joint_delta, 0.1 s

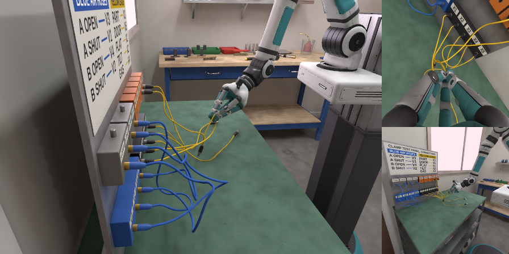R joints -16 28 138 -20 -40 113, 559 202 169, 69 42 -59, 36 -90 -23, 0, tips 0 -5 148, 8 -2 151, 4 7 151, -5 6 151, -9 -3 151. Torso joints 778. Base. Camera 638 1001 520, 1 -90 -45, -100 -1 1

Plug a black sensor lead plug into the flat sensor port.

R498492500500511505554t500529476i453514461m472460461r529461460l548516460
